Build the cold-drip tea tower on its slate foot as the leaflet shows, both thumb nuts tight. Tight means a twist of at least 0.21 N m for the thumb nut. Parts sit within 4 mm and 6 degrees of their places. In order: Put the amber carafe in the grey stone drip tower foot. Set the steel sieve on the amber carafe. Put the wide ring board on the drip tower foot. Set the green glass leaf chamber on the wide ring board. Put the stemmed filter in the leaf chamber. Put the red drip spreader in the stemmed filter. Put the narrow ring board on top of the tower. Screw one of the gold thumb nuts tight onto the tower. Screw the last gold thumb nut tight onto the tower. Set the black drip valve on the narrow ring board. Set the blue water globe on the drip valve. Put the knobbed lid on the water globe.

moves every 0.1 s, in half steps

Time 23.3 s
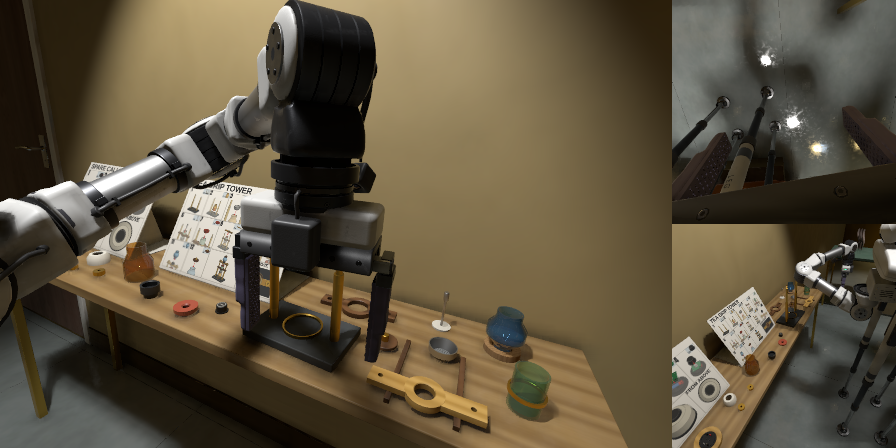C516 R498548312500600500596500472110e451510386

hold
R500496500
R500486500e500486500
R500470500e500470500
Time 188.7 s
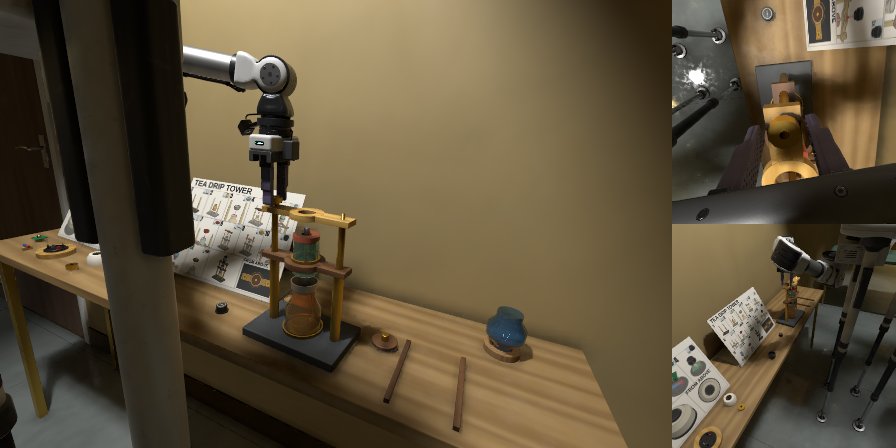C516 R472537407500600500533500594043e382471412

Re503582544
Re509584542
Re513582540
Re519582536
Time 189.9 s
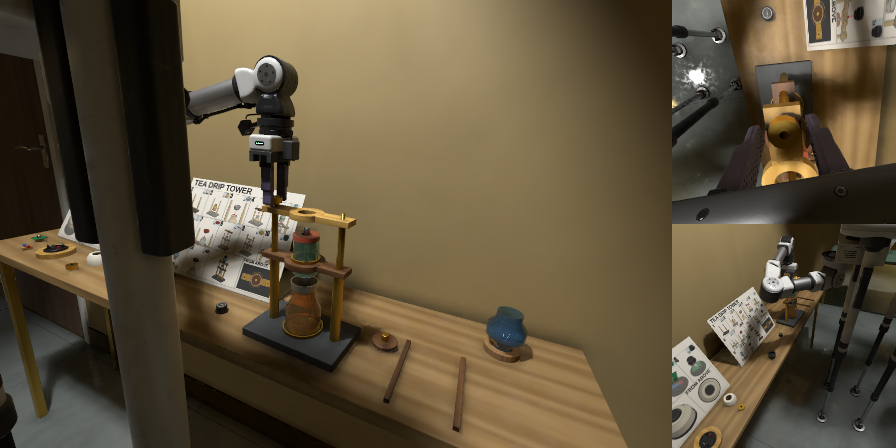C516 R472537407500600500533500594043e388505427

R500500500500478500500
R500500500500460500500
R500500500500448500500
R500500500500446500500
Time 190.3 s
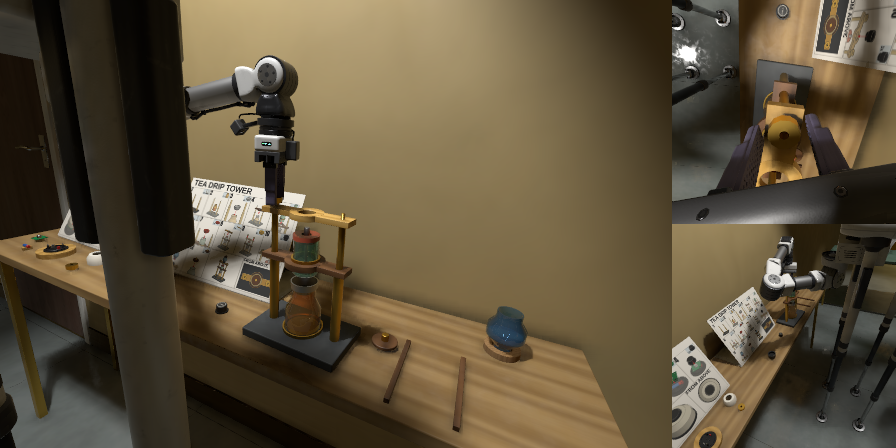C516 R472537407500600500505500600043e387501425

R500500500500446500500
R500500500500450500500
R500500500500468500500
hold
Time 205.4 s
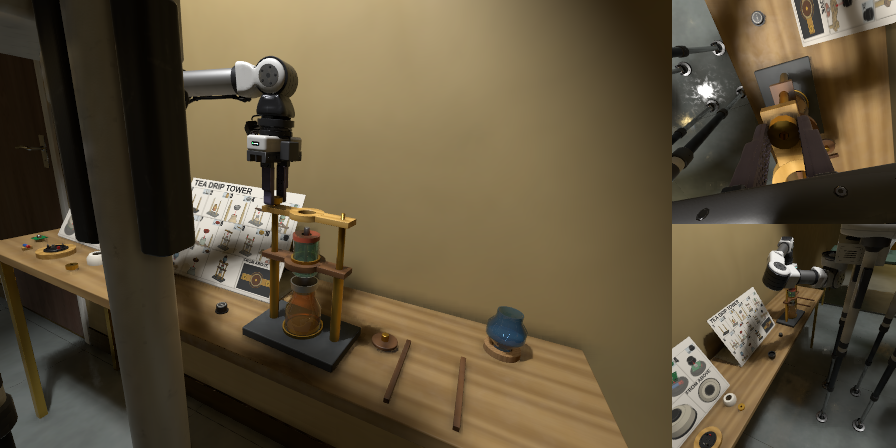C516 R472537407500600500555500583028e383488421

R500500500500584500500
R500500500500584500500
R500500500500584500500
R500500500500584500500
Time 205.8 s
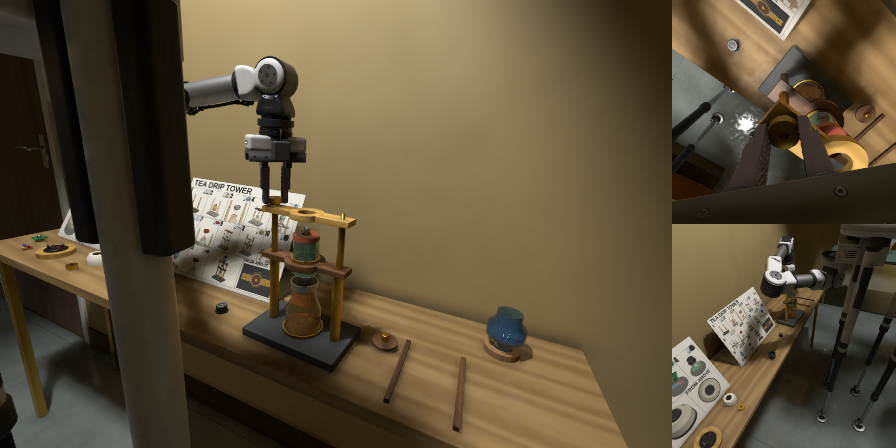C516 R472537407500600500593500537028e385497424

R500500500500582500500
R500500500500582500500
R500500500500584500500
R500500500500584500500
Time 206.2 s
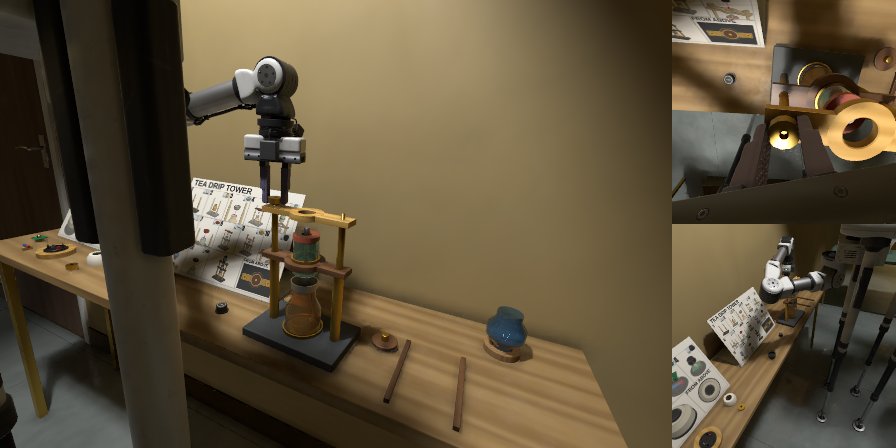C516 R472537407500600500598500479028e388506427

R500500500500584500500
R500500500500584500500
R500500500500584500500
R500500500500584500500
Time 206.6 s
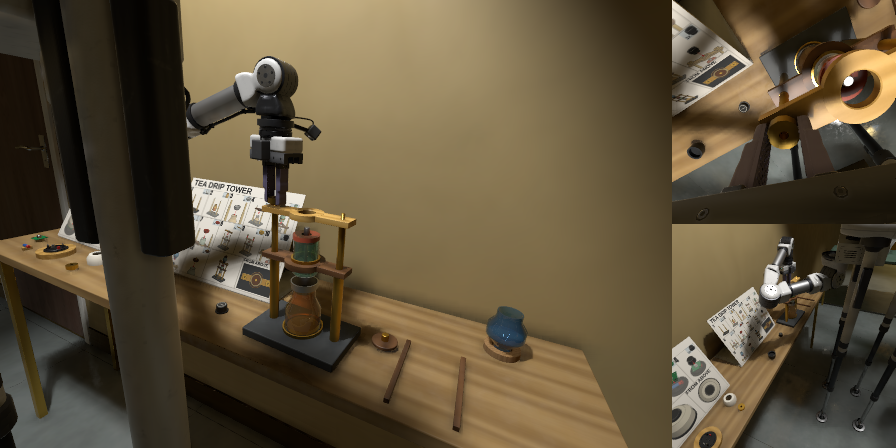C516 R472537407500600500569500427028e391514429

R500500500500584500500
R500500500500582500500
R500500500500566500500
R500500500500534500500
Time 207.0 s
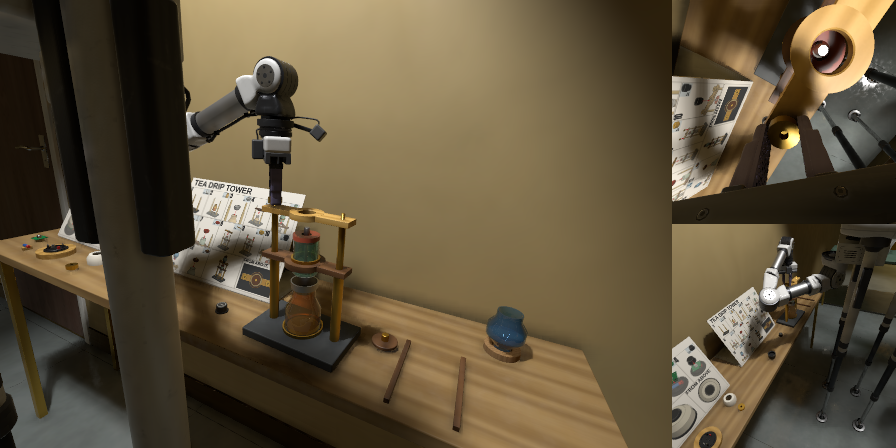C516 R472537407500600500524500403028e395521430

hold
hold
R500500500500500500515
hold
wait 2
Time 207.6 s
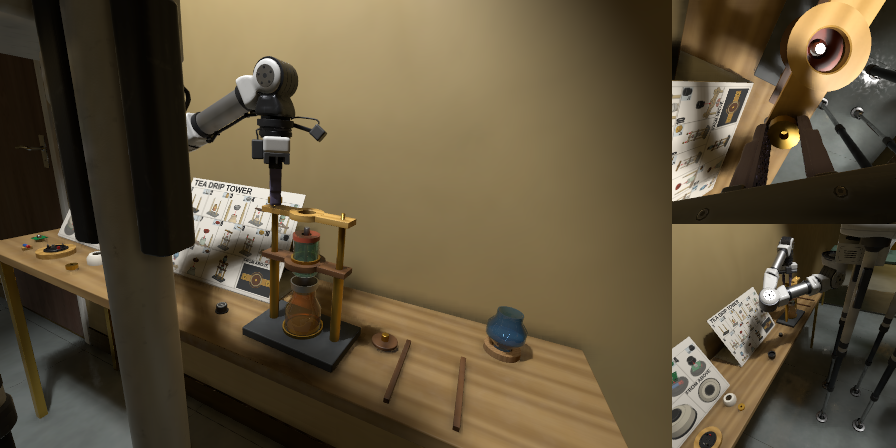C516 R472537407500600500523500403034e395521430

hold
hold
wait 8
R500500500500486500500
R500500500500462500500
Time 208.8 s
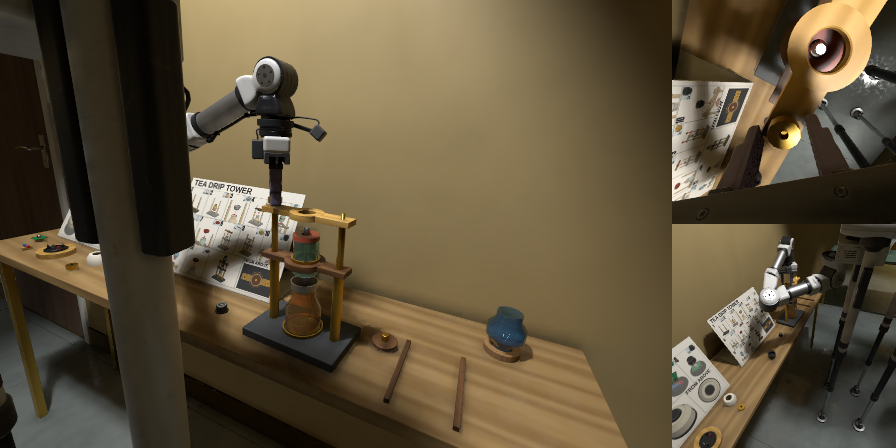C516 R472537407500600500526500404043e395521430

R500500500500442500500
R500500500500436500500
R500500500500436500500
R500500500500436500500
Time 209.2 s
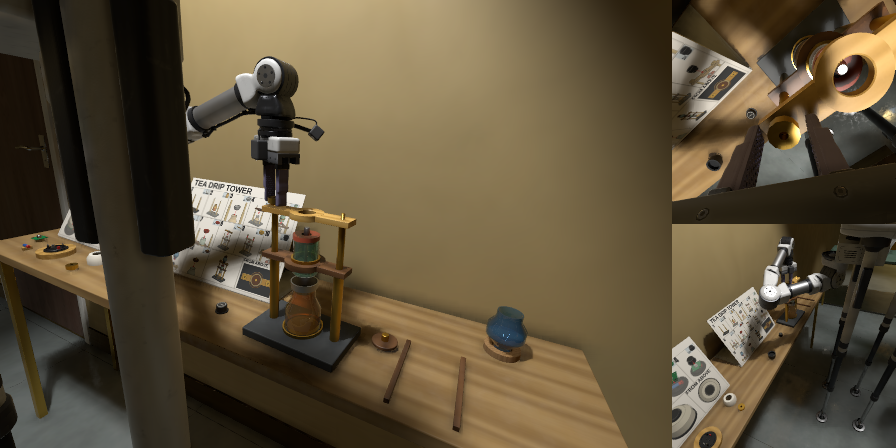C516 R472537407500600500564500423043e392515429

R500500500500434500500
R500500500500434500500
R500500500500436500500
R500500500500436500500
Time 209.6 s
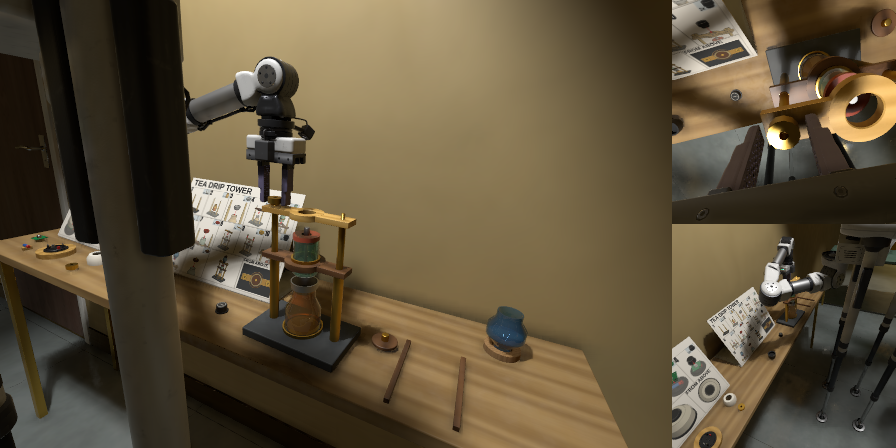C516 R472538407500600501592500461043e390509428

R500498500500436498500
R500498500500434498500
R500500500500436500500
R500500500500436500500
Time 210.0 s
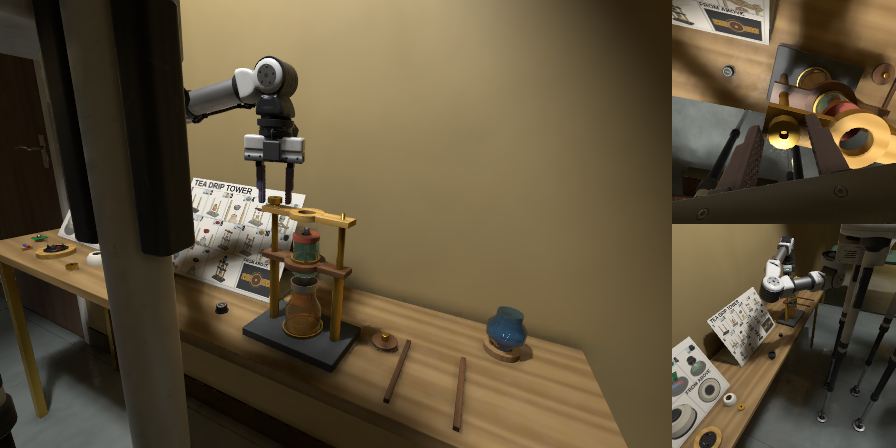C516 R472537407500600501600500506043e387503426

R500500500500436500500
R500500500500434500500
R500500500500434500500
R500500500500436500500
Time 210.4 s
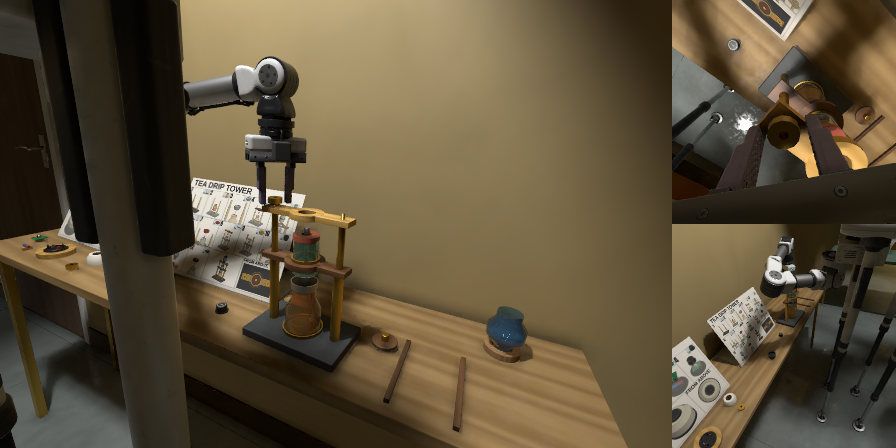C516 R472537407499600501586500551043e385496424

R498500500500436500500
R498500500500436500500
R500500500500436498500
R500500500500436498500
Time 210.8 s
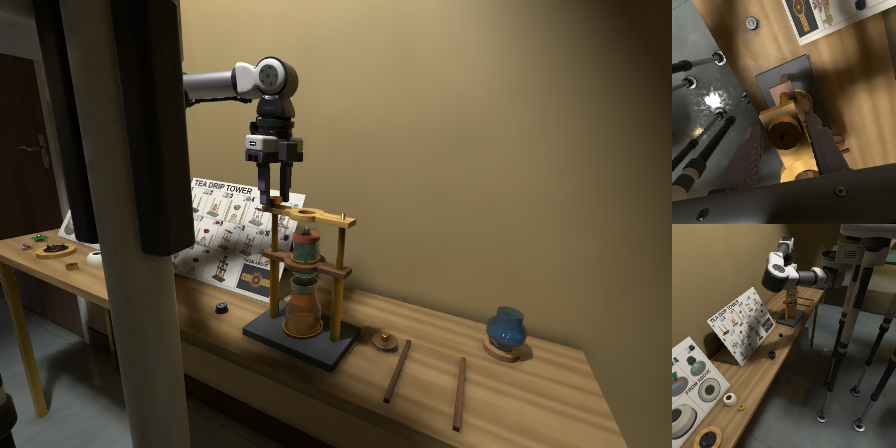C516 R472537407499600500555500584043e384490421

R500500500500436500500
R500500500500434500500
R500500500500434500500
R500500500500436500500
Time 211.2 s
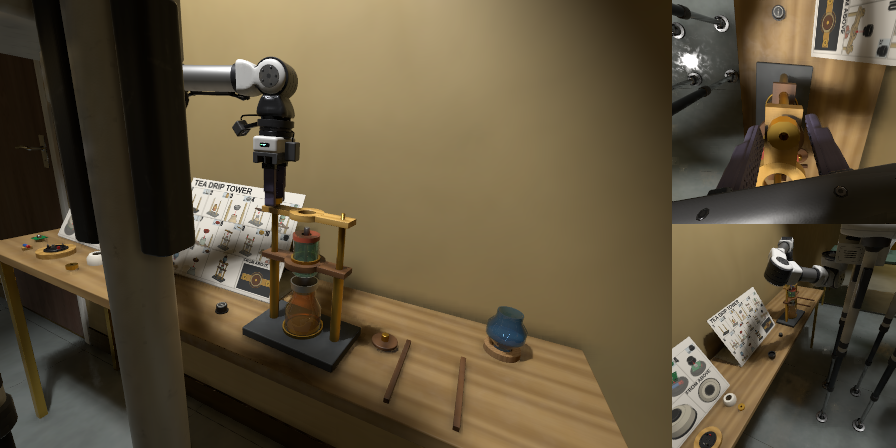C516 R472538407499600500511500599043e382483418

R502500500500436500500
R502498500500450500500
R500498500500474500500
hold
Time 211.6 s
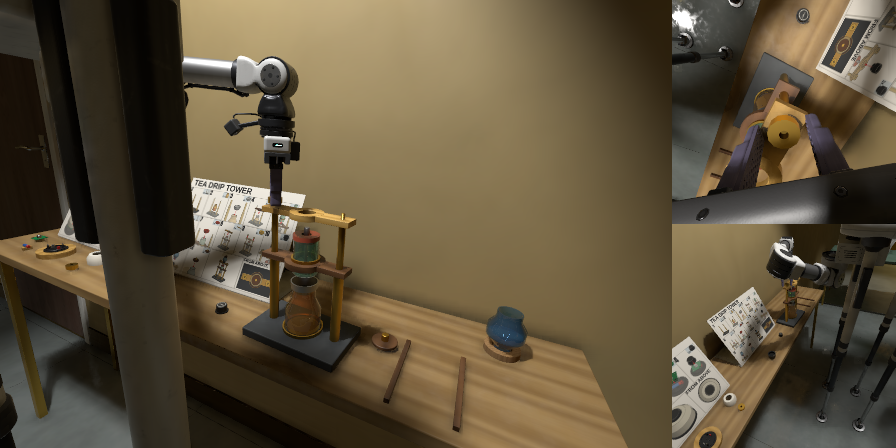C516 R472537407499600500477500597043e382477416

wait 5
R500500500500500500493
hold
hold
R500500500500500500504
hold
hold
hold
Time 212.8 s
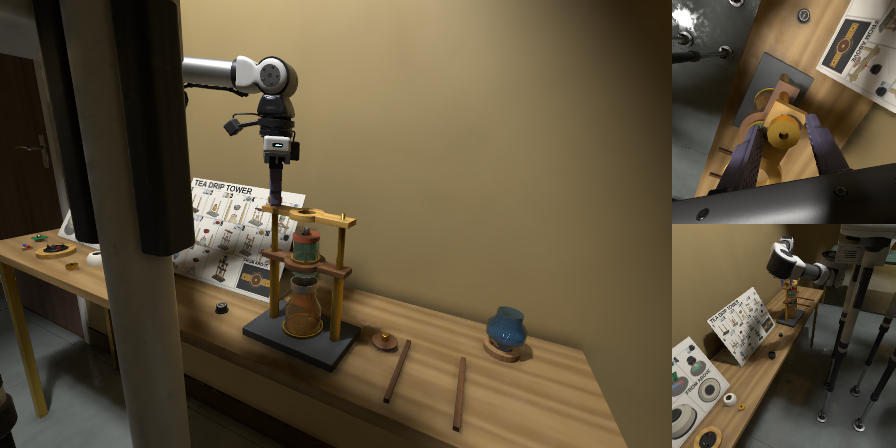C516 R472537407499600500477500597042e382477415

hold
R500500500500500500493
hold
hold
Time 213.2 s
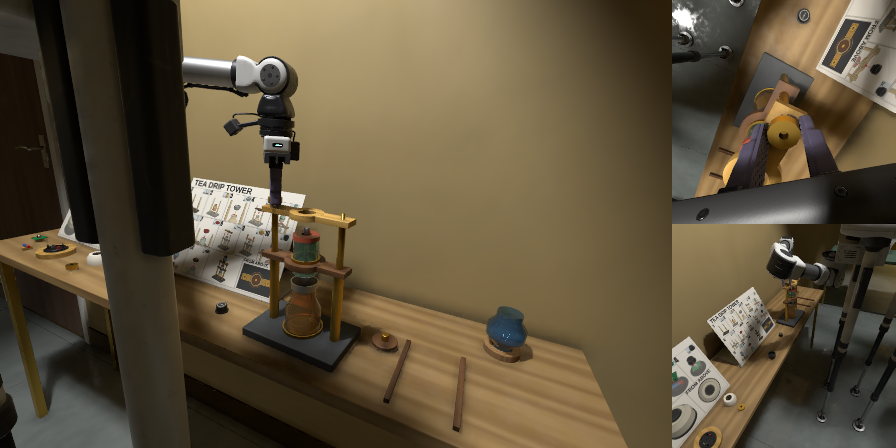C516 R472537407499600500477500597030e382477415

R500500500500500500493
hold
R500500500500500500493
hold
hold
R500500500500500500504
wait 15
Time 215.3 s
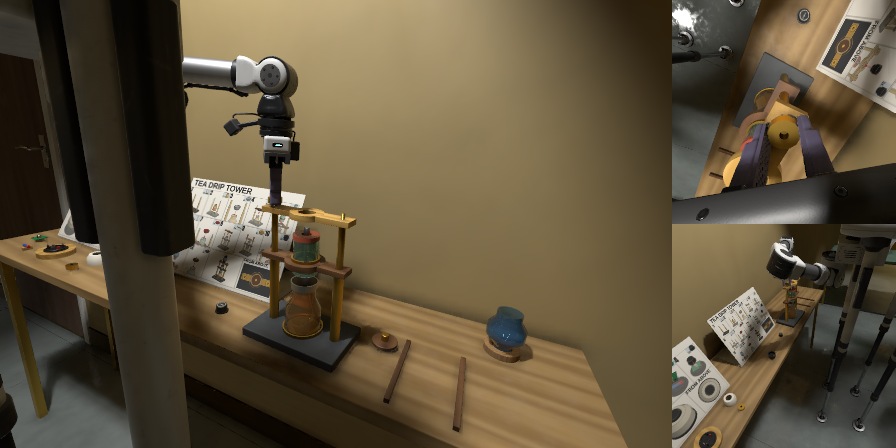C516 R472537407499600500477500597028e382477415

R500500500500518500500
R500500500500550500500
R500500500500574500500
R500500500500582500500
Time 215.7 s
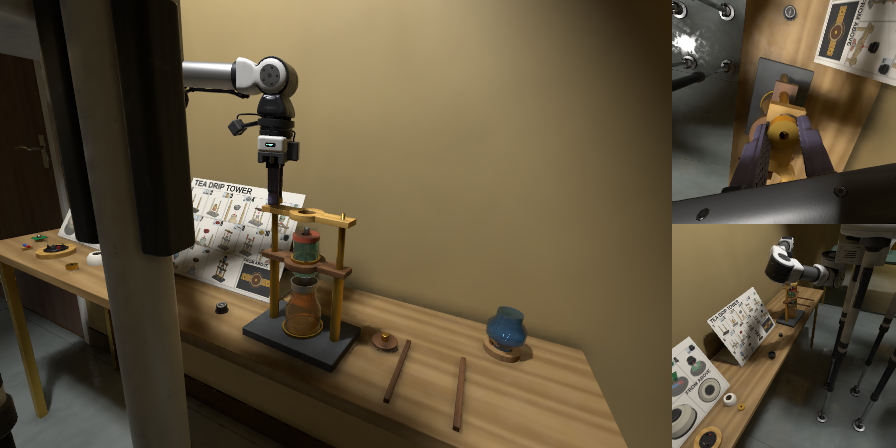C516 R472537407499600500506500600028e383482418

R500500500500584500500
R500500500500584500500
R500500500500584500500
R500500500500584500500
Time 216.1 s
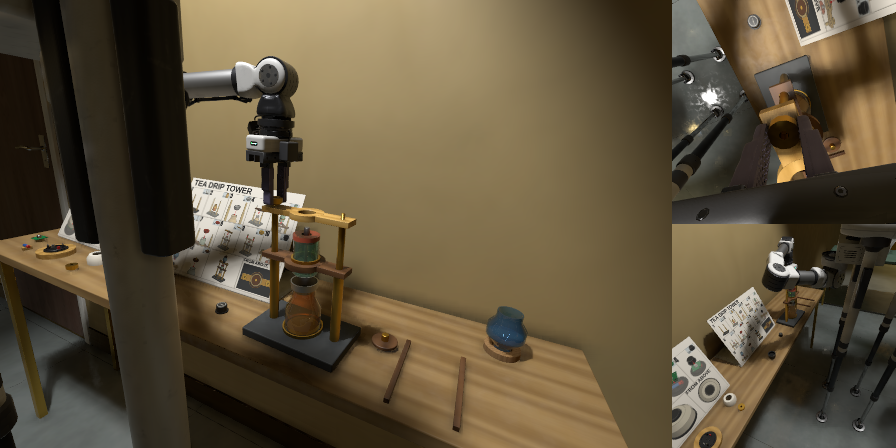C516 R472537407499600501562500579028e384491422

R500500500500584500500
R500500500500582500500
R500500500500582500500
R500500500500584500500
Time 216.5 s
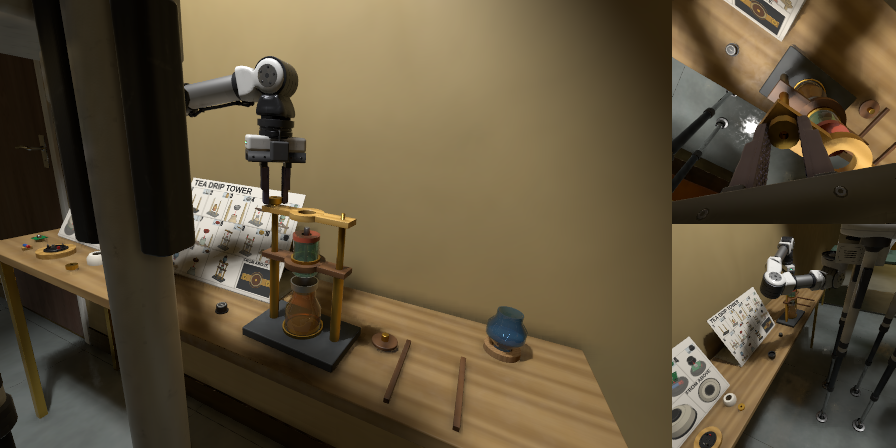C516 R472537407500600501595500531028e386500425

R500500500500584500500
R500500500500584500500
R500500500500584500500
R500500500500584500500
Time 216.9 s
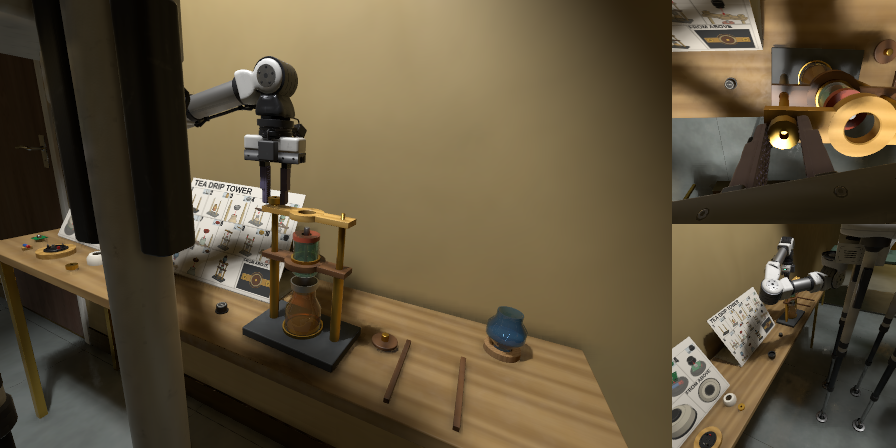C516 R472537407500600501596500472028e389508427

R500500500500584500500
R500500500500584500500
R500500500500584502500
R500500500500582502500
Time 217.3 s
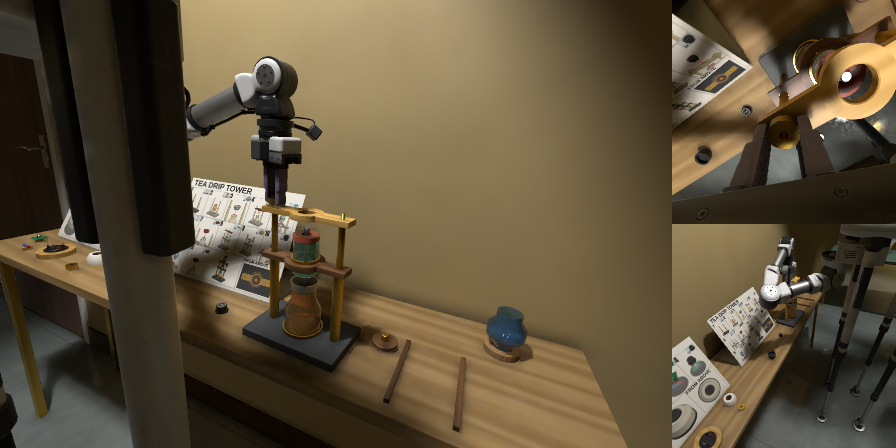C516 R472537407501600500563500422028e393516429

R500500500500582500500
R500500500500566500500
R500500500500534500500
R500500500500510500500
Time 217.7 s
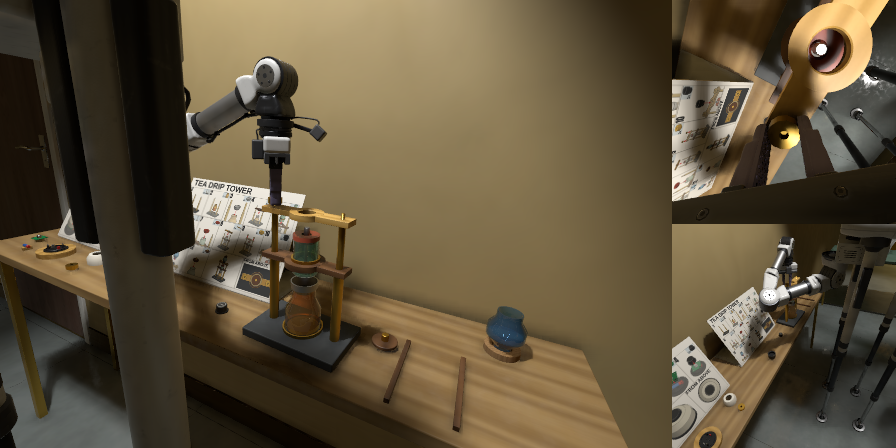C516 R472537407500600500524500403028e395521430

hold
hold
R500500500500500500515
hold
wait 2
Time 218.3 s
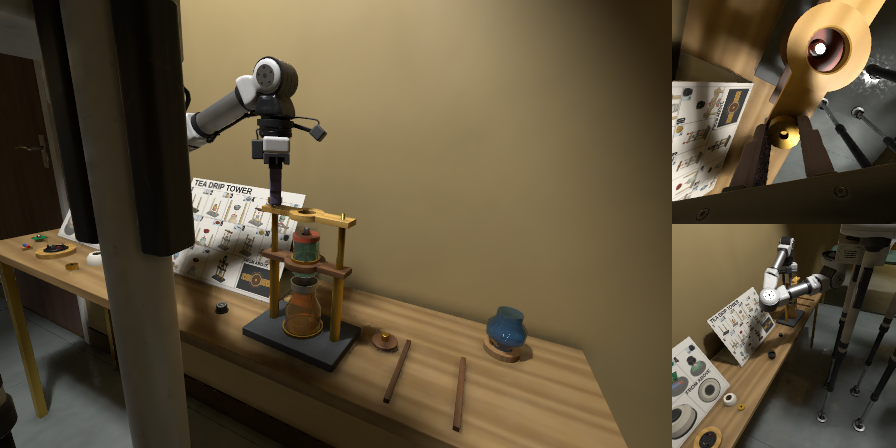C516 R472537407500600500523500403033e395521430

hold
hold
hold
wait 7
R500500500500486500500
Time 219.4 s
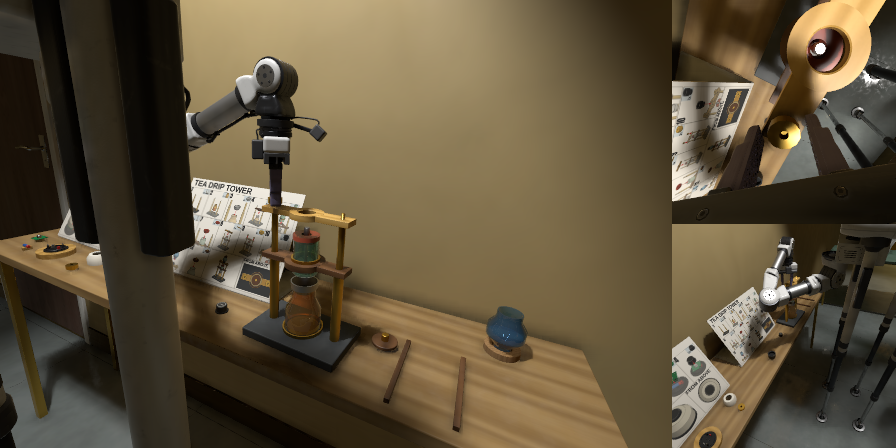C516 R472537407500600500524500403043e395521430

R500500500500462500500
R500500500500442500500
R500500500500436500500
R500500500500434500500
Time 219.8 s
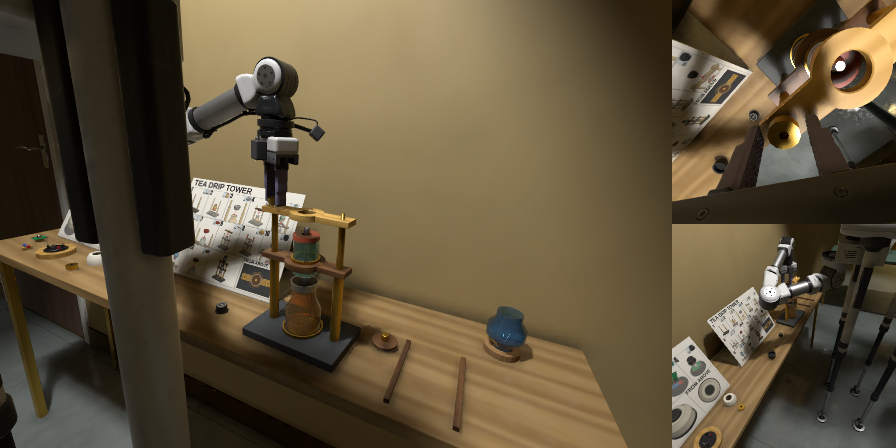C516 R472538407500600501560500420043e393517429

R500500500500434500500
R500500500500436500500
R500500500500436500500
R500500500500436500500
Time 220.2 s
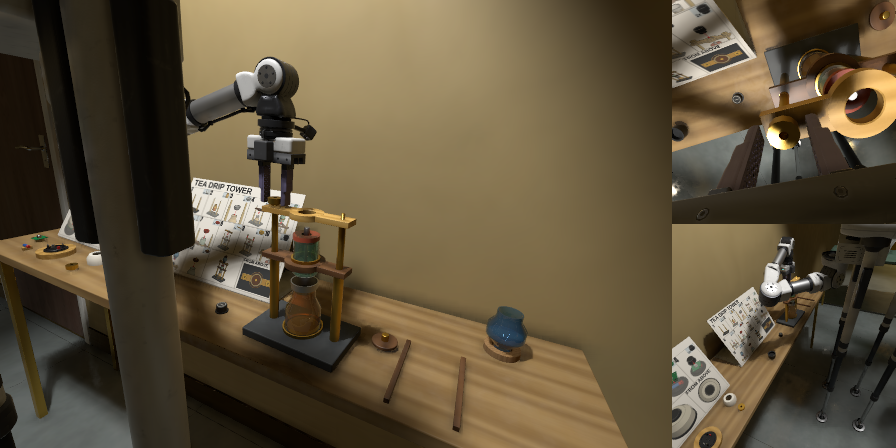C516 R472538407500600501589501455043e391511428

R498500500500436500500
R500498500500434498500
R500500500500434498500
R500500500500436500500
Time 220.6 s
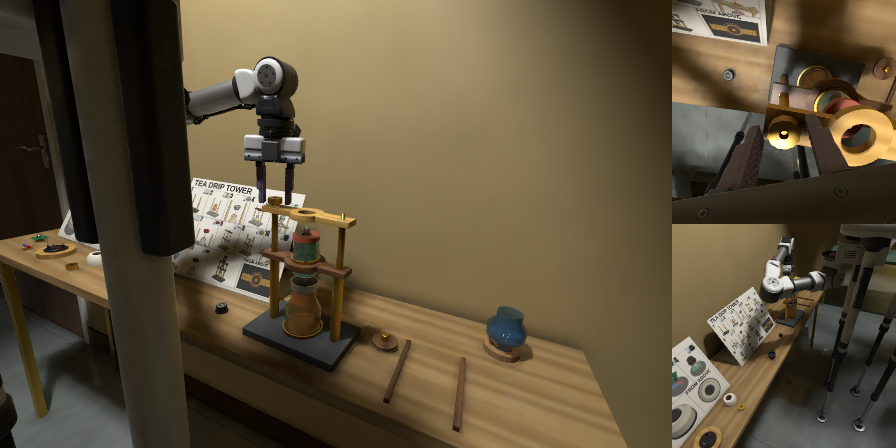C516 R472538407500600501600500501043e388505427

R500500500500436500500
R500498500500436500500
R500500500500436500500
R500500500500436500500
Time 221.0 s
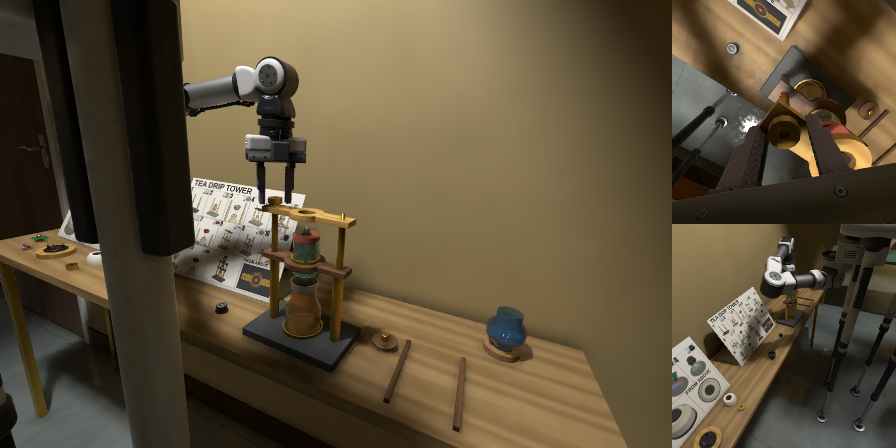C516 R472538407499600501589500545043e386498425

R500500500500434500500
R500500500500434500500
R500500500500436500500
R500500500500436498500
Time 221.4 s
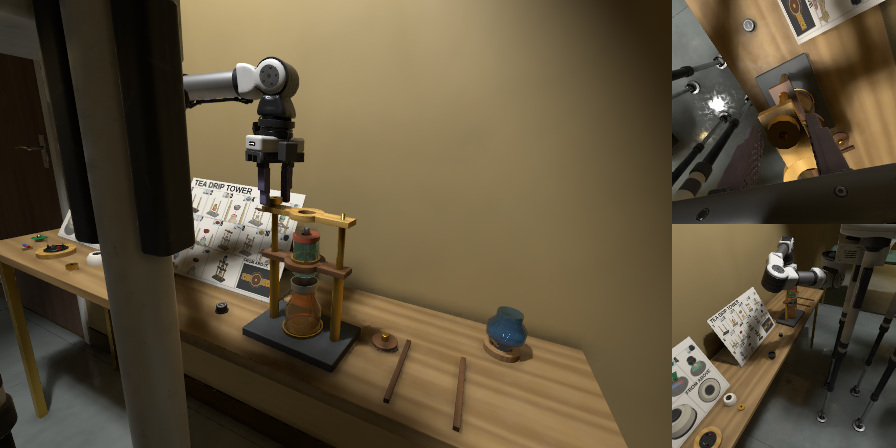C516 R472538407499600500560500580043e384491422

R500500500500436498500
R500500500500436500500
R500500500500436500500
R500500500500434500500
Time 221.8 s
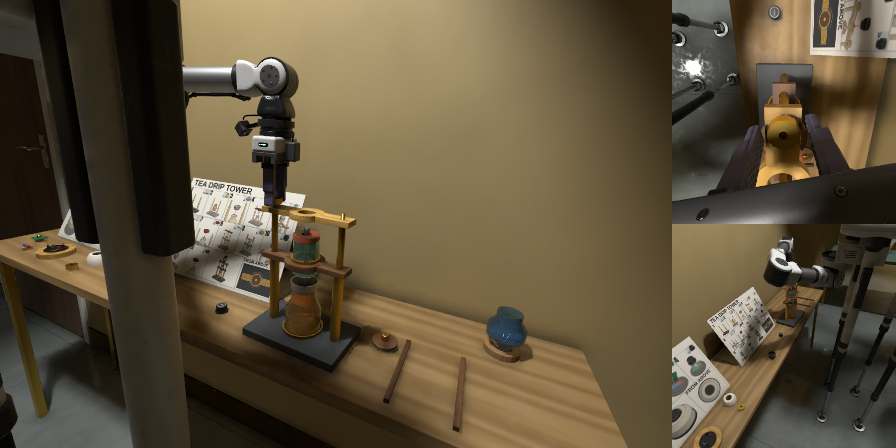C516 R472538407499600500517500599043e383485419

R500500500500434500500
R500500498500436500500
R500500500500450500500
R500498500500474500500
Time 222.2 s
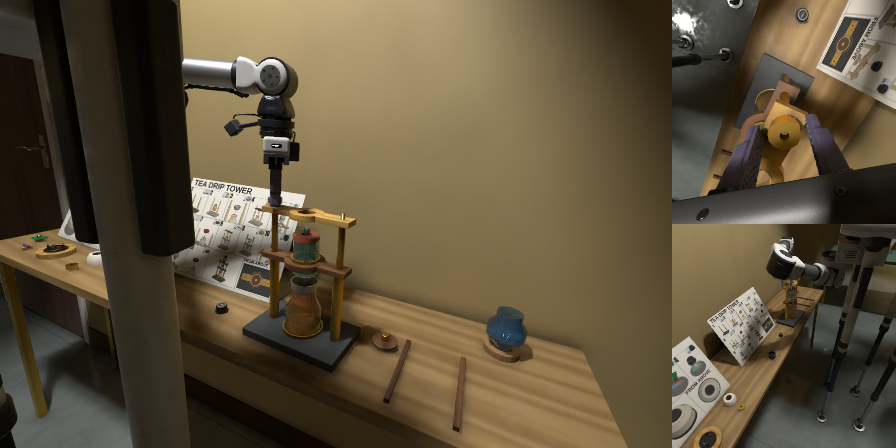C516 R472538407499600500477500597043e382478416

hold
R500500500
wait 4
R500500500500500500493
hold
hold
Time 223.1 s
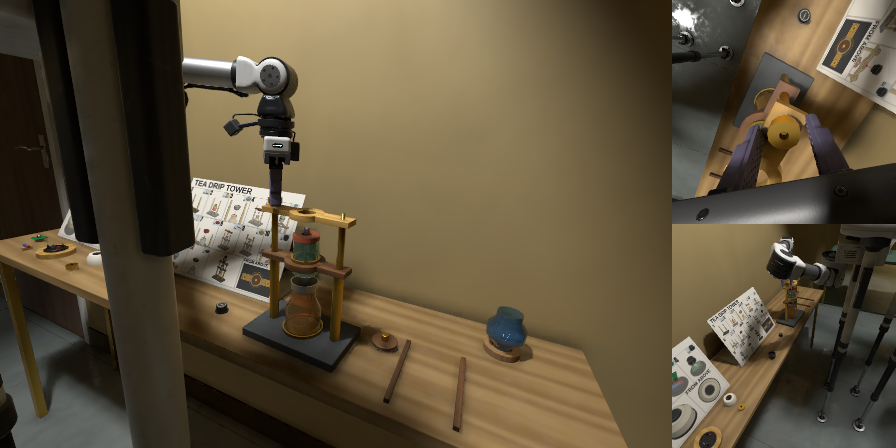C516 R472538407499600500477500597043e382477416

R500500500500500500504
R500500500500500500504
R500500500500500500504
hold
R500500500500500500504
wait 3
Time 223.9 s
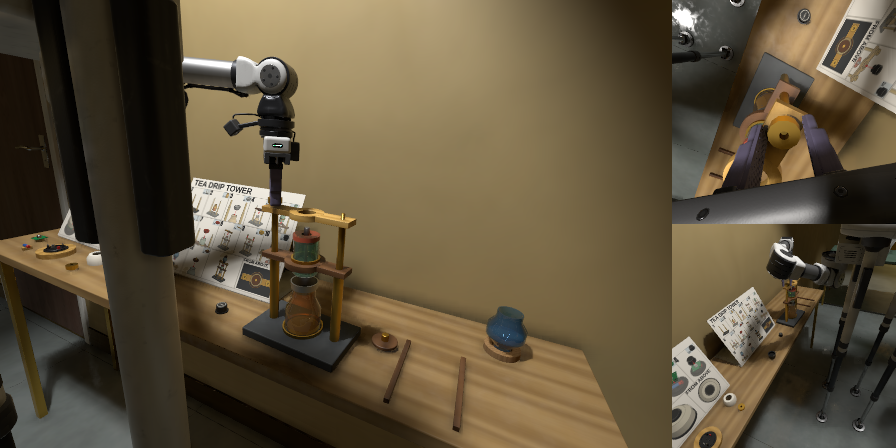C516 R472538407499600500477500597037e382477416

hold
R500500500500500500493
hold
hold
R500500500500500500504
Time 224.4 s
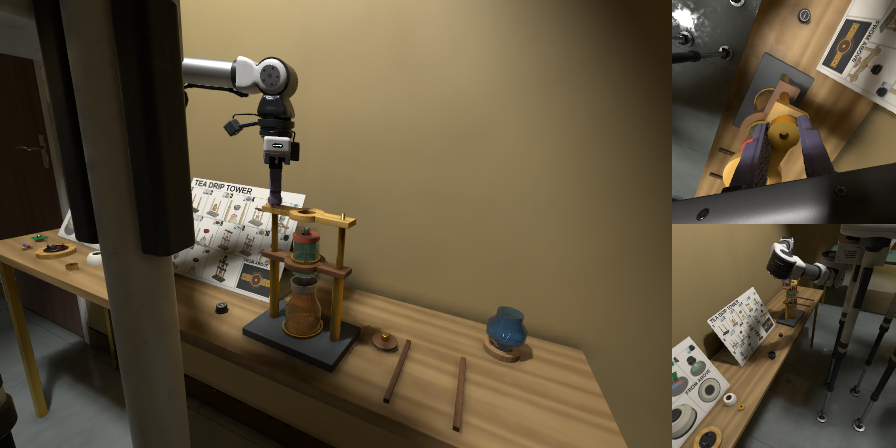C516 R472538407499600500477500597028e382477416

R500500500500500500504
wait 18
R500500500500518500500
R500500500500550500500
R500500500500574500500
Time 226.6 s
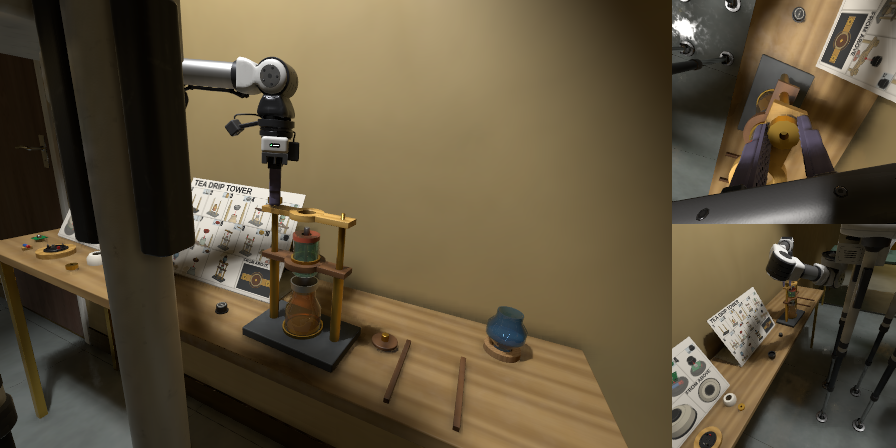C516 R472538407499600500492500600028e382480417

R500500500500582500500
R500500500500584500500
R500500500500584500500
R500500500500584500500
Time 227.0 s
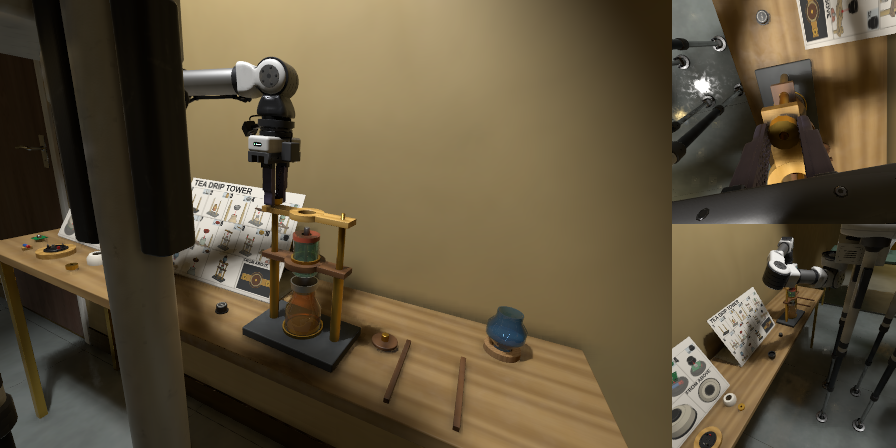C516 R472538407499600500549500587028e384489421

R500500500500584500500
R500500500500584500500
R500500500500584500500
R500500500500584500500
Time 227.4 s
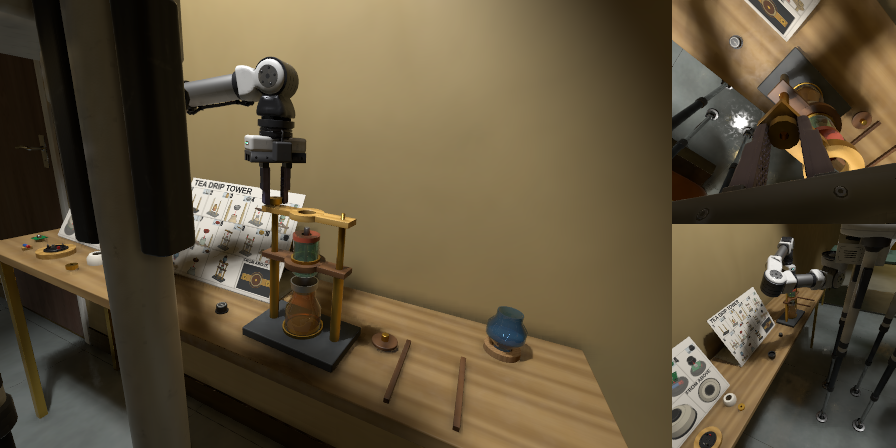C516 R472538407500600501590500544028e386498424

R500500500500584500500
R500500500500582500500
R500500500500582500500
R500500500500584500500
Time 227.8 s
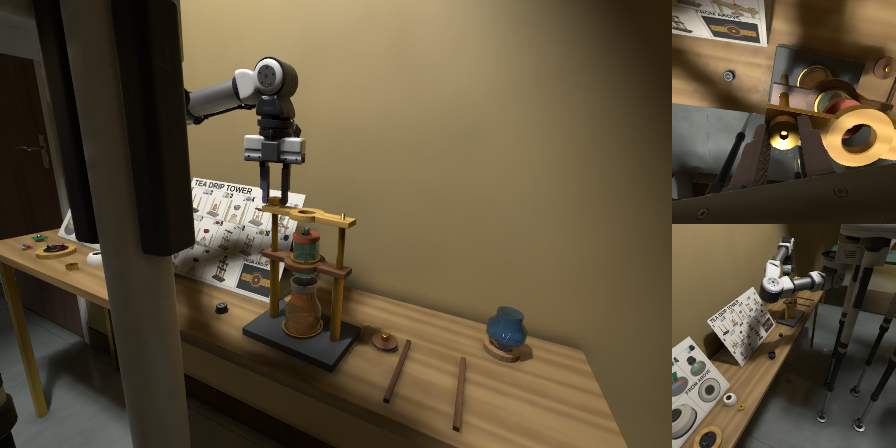C516 R472538407500600501599500486028e388506427

R500500500500584500500
R500500500500584500500
R500500500500584500500
R500500500500584502500
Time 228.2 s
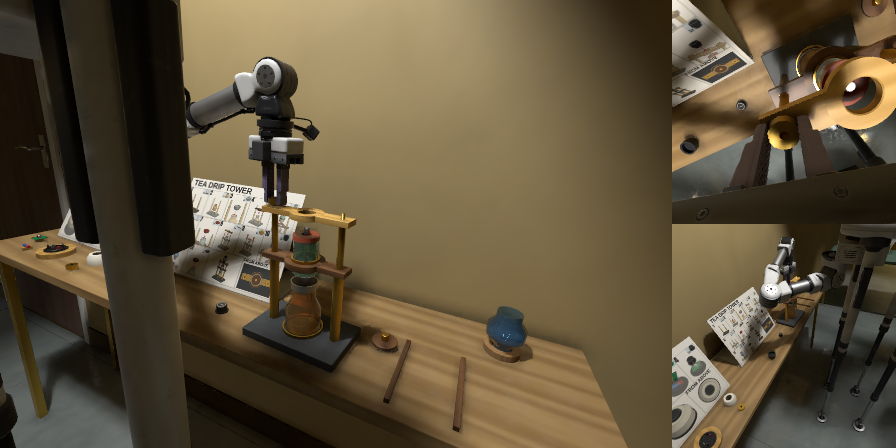C516 R472538407501600501574500433028e391514429

R500500500500584502500
R500500500500584500500
R500500500500566500500
R500500500500534500500
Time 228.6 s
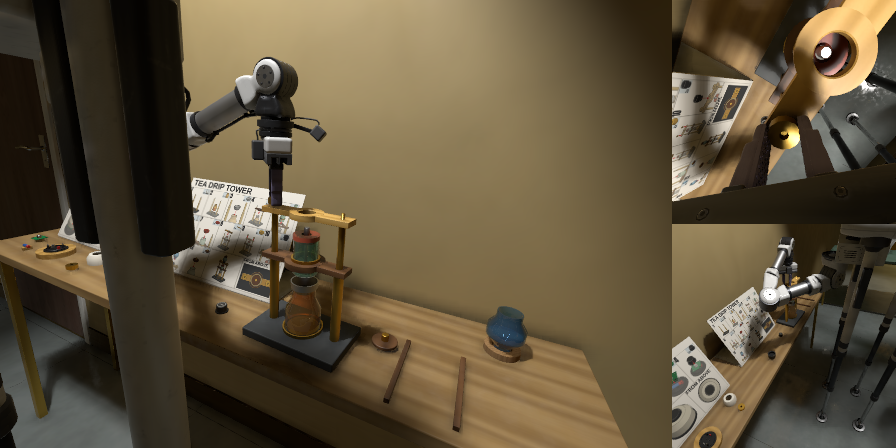C516 R472538407501600500527500404028e395521430

hold
hold
R500500500500500500515
hold
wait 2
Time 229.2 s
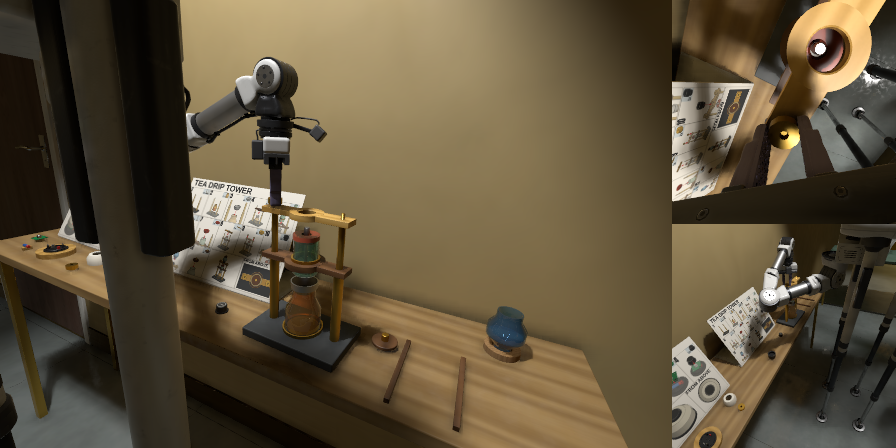C516 R472538407501600500523500403030e395521430

hold
hold
hold
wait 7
R500500500500486500500
